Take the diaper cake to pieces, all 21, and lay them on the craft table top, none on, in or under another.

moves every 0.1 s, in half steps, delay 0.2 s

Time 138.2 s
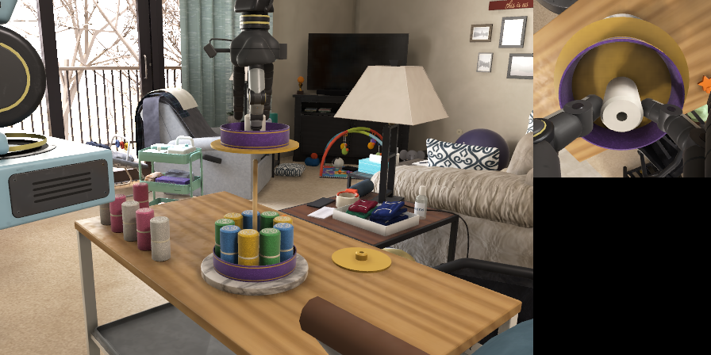C514 R497528507500600500490500599037t500468675i530603673m500529678r470600675e434383446

R528500488
R539500484
R548500481
R556500477
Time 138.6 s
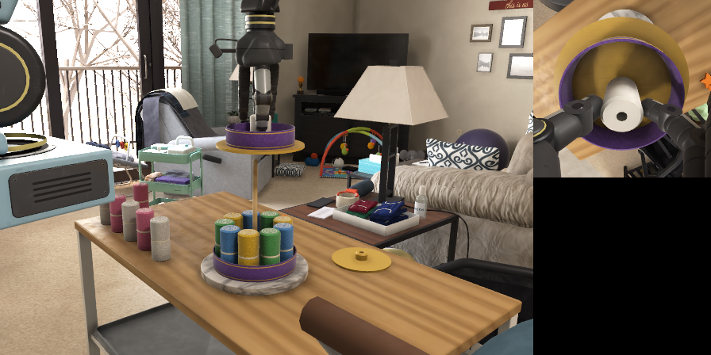C514 R500528506500600500490500599037t500468675i530603673m500529678r470600675e436384446

R563500474
R571502470
R578502467
R581504467
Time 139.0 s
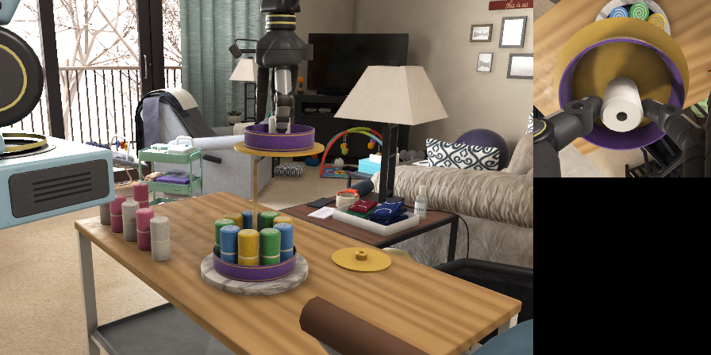C514 R511528502500600500490500599037t500468675i530603673m500529678r470600675e441385446

R581504470
R580506471
R578508470
R576516471
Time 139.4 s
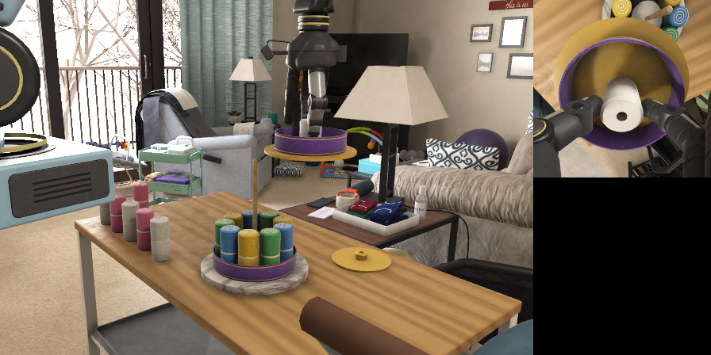C514 R527529495500600500490500599037t500468675i530603673m500529678r470600675e450388447

R573524471
R569534473
R565540475
R561548477
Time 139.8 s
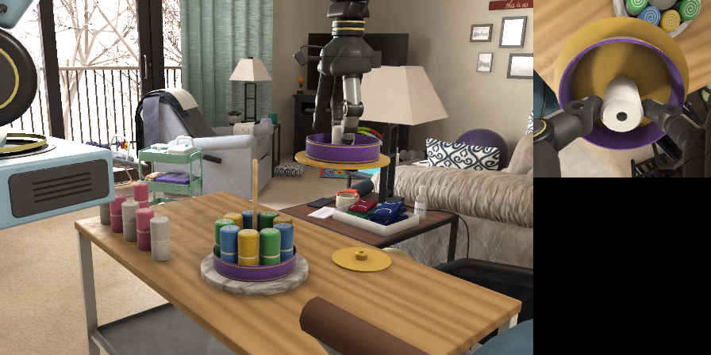C514 R542532490500600500490500599037t500468675i530603673m500529678r470600675e460393447

R557556479
R553564481
R552566483
R552568483
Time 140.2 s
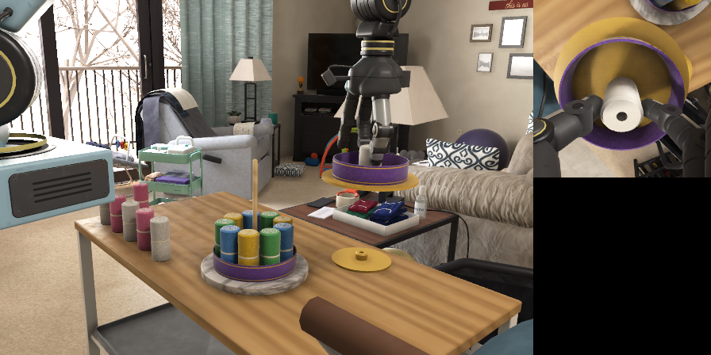C514 R555542485500600500490500599037t500468675i530603673m500529678r470600675e472400448

R550570482
R550570482
R548572478
R545570478
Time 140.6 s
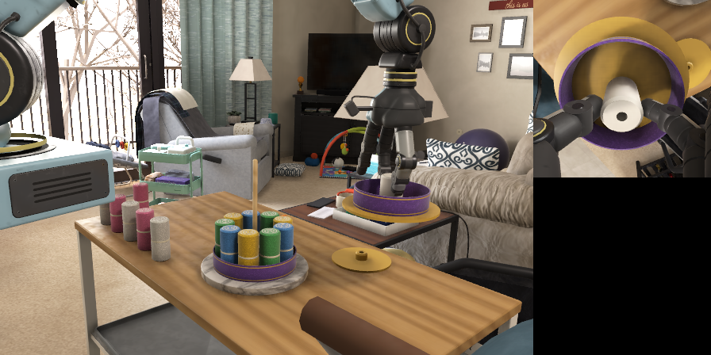C514 R565555482500600500490500599037t500468675i530603673m500529678r470600675e485409450

R544570480
R538572485
R529574487
R517574493
